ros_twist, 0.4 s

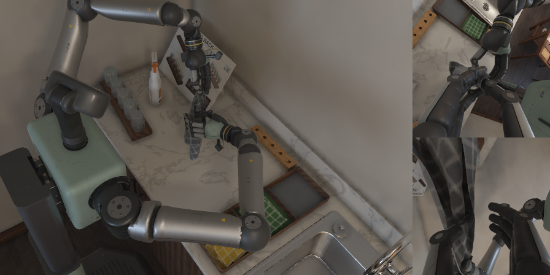R 479 12 1256, -25 94 -24, -97 -26 1, 28, tips 0 -24 145, 23 22 147, 0 22 146, -23 22 147. L 522 34 1356, -9 -48 -87, -86 -41 32, 0, tips 0 5 146, 23 1 146, 0 -11 149, -23 1 146. Base. Camera -126 -766 2320, 42 49 -76, 81 -59 8

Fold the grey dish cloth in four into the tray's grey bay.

right_twist: {linear: {x: -0.001, y: 0.001, z: -0.052}, angular: {x: 0.00, y: 0.00, z: 0.00}}
right_gripper: {position: 0.028}
right_thumb: {thumb_x: 0.000, thumb_y: 0.000, thumb_z: 0.000}
right_index: {index_x: 0.000, index_y: 0.000, index_z: 0.000}
right_middle: {middle_x: 0.000, middle_y: 0.000, middle_z: 0.000}
right_ring: {ring_x: 0.000, ring_y: 0.000, ring_z: 0.000}
left_twist: {linear: {x: 0.000, y: 0.000, z: 0.000}, angular: {x: 0.00, y: 0.00, z: 0.00}}
left_gripper: {position: 0.000}
left_thumb: {thumb_x: 0.000, thumb_y: 0.000, thumb_z: 0.000}
left_index: {index_x: 0.000, index_y: 0.000, index_z: 0.000}
left_middle: {middle_x: 0.000, middle_y: 0.000, middle_z: 0.000}
left_ring: {ring_x: 0.000, ring_y: 0.000, ring_z: 0.000}
cmd_vel: {linear: {x: 0.000, y: 0.000}, angular: {z: 0.000}}
